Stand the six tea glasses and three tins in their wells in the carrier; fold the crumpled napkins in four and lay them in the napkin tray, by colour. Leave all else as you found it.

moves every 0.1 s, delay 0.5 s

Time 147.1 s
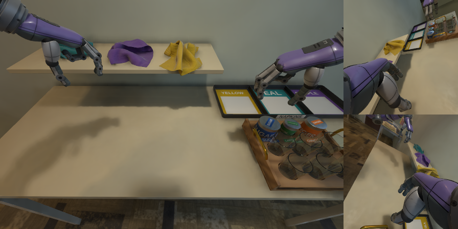C546 R563554323500600500409500540054t515513625i524581625m506582625r490541566e616541257 L442546335500600500424500434064t515493625i524413626m506415626r491460566e391547273 E500546

R478487517501497500500t500500499i500499500r500499500 L535494509500512500500t500496500i500505500m500504500
R482490514501497500500t500500499i500499500m500499500r500500499 L528495507501510500500t500496500i500505500m500503500
R487492511t500505499i500497499m500497499 L520497505501507499500t500496500i500505500
R492495506500499500500t500503500i500498500m500498500r500501500 L512498503500504499500t500499500i500502500m500501500
R497498502t500502500i500499500m500498500 L505499501t500493499i500504499m500504499r500500499
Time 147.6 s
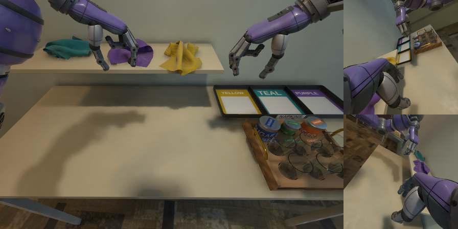C546 R546543337500600500405500531045t515517625i524576625m506577625r490540566e599537282 L467540342500600499407499463049t515486624i524420626m506424626r490460566e412541292 E500546

Rt500499500i500501500m501500500r500500501 Lt500498500i500501500m501500500r500501500
Rt500501500i500499500m500499500 Lm500499500r500500501
Rt500506500i500497500m500497499r500500498 Li500499500r500500501
Rt500510499i499495500m500495499r500500497 B506500500
Rt500499500i500501500m500501500r500500501 B519500500
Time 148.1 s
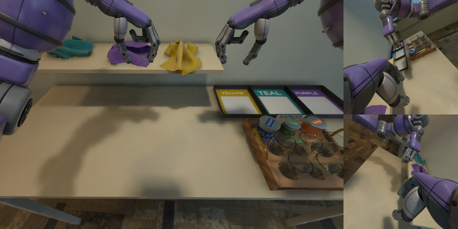C546 R539539342500600500404500528040t515519624i524574625m506575625r490540566e592534288 L477539344500600500403500474040t515482624i524426626m506427626r490460566e420539297 E500546

Rm500503501r500500502 B535500500
B547500500
B551500500
B547500500
B537500500
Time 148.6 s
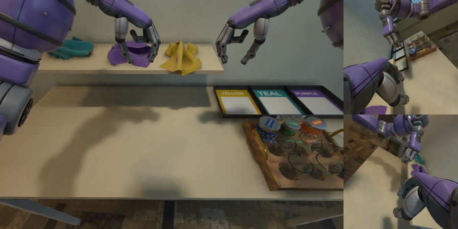C546 R539539342500600500404500528030t515526623i523571625m506571624r490540564e592534288 L477538344500600500403500474038t515480624i524427625m506427625r490460567e420539297 E500546

B521500500
hold
hold
hold
hold
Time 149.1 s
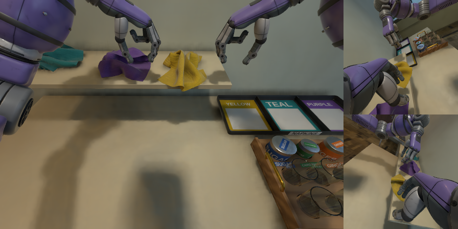C546 R540539342500600500404500528039t515520624i524574625m506574625r490541566e592534285 L477539344500600500404500474038t515480624i524427625m506427625r490460567e420539294 E500546

hold
hold
hold
L506503501500501500500
L513507504500502500500t500499500
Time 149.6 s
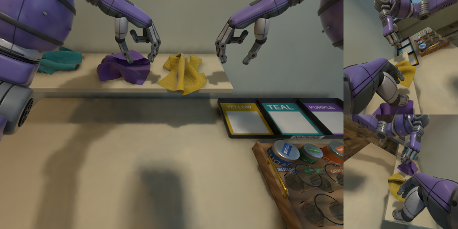C546 R539539342500600500404500528039t515520624i524574625m506574625r490541566e592534288 L477539344500600500404500474038t515480624i524427625m506427625r490460567e420539297 E500546

L519510506500503500500
L522512507500504500500m500501500
L524514506500504500500i500501500
L524516506501504500500
L519518506501503500500
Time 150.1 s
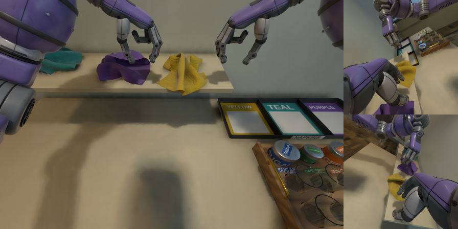C546 R540539342500600500404500528039t515520624i524574625m506574625r490541566e592534288 L479540345500600500403500475038t515480624i524427625m506427625r490460567e421539297 E500546

L514520504
L509520503
L504516501
L502513500
L500509501
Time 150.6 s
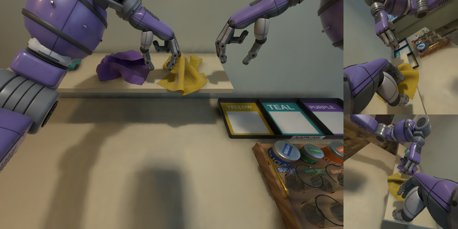C546 R539539342500600500404500528039t515520624i524574625m506574625r490541566e592534288 L491548348500600500402500482036t515479624i524428625m506428625r490460567e430542300 E500546

L500504501
L500501500
L500500500500501500500
hold
L500500500
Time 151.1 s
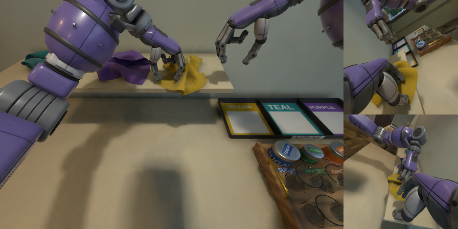C546 R539539342500600500404500528039t515520624i524574625m506574625r490541566e592534288 L494556349500600500402500482036t515479624i524428625m506428625r490460567e431546299 E500546

hold
L500502500
L500503500
L500503500
L500503500
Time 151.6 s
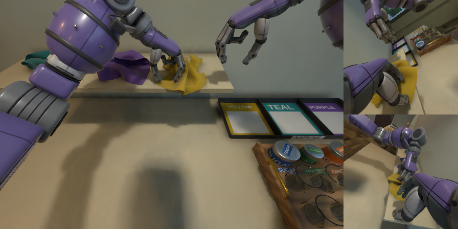C546 R539539342500600500404500528039t515520624i524574625m506574625r490541566e592534288 L494557349500600500401500483036t515479624i524428625m506428625r490460567e431546299 E500546

L500503500
L500502500
hold
hold
L500503500
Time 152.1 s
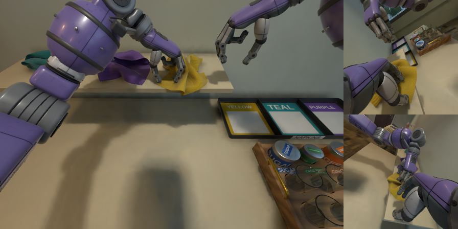C546 R540539342500600500404500528039t515520624i524574625m506574625r490541566e592534288 L494558349500600500401500483036t515479624i524428625m506428625r490460567e431547299 E500546

hold
Li500499500m501500500
hold
Lt499500500
L500504500
